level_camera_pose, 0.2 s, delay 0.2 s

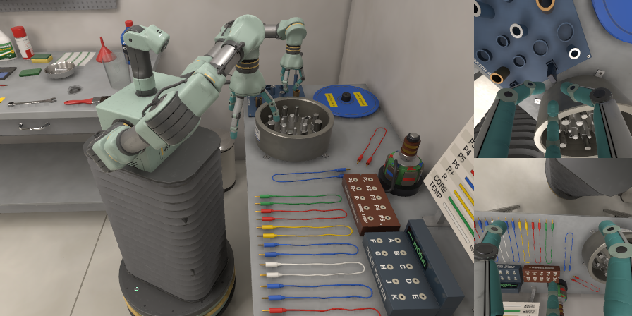R 15 544 854, 0 100 0, 45 0 89, 142, tips 0 -82 147, 71 41 147, -71 41 147. L 204 731 1385, -4 99 -10, 100 5 1, 28, tips 0 22 147, 19 -11 146, -19 -11 147. Base. Camera 1707, -2 63 78, 100 2 0
R504636463500600500545500589142t500500500i500500500m500500500 L551683596496599490600505501028t500500500i500500500m500500500 B500500500

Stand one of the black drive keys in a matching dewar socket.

L550695597495599491600505501029m499500500
